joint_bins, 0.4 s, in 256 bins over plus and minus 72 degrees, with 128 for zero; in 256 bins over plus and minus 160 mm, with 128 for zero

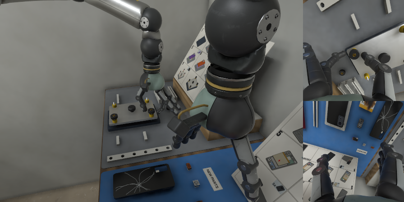R joints 119 46 -124 133 -68 6 81, 398 -220 193, 0 0 -100, 0 100 0, 126, tips 0 -75 145, 23 74 147, 0 74 147, -23 74 147. L joints 91 30 -113 94 -66 7 101, 502 137 71, -12 -9 -99, -59 81 0, 38, tips 0 29 145, 23 -102 130, 0 -27 147, -23 -101 130. Torso joints 764. Base. Camera 188 -349 464, 46 71 -53, 82 -57 -5

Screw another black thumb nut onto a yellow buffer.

128 128 128 128 128 128 128 255 128 128 128 128 128 128 128 128 128 128 128 128 130 129 129 129 126 129 129 76 128 128 128 128 129 129 128 128 128 128 127 127 128 128 128 128
